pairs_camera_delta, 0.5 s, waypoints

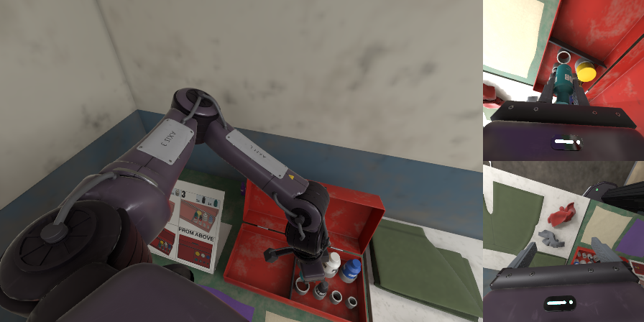R 439 348 149, 0 73 68, -100 3 -3, 110. L 187 295 578, 26 70 67, -3 -69 73, 33. Base. Head 43 43. Camera 769, 0 -73 -68

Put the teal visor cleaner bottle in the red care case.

R: position x=-1 y=+0 z=+0 rotation rx=-0.1 ry=+0.0 rz=+0.0 | L: position x=+6 y=+46 z=+41 rotation rx=+0.0 ry=+0.0 rz=-0.2 grip=-12 | base forward=+0 left=+0 turn_left=+0.0 | head pan=+0.0 tilt=+0.1
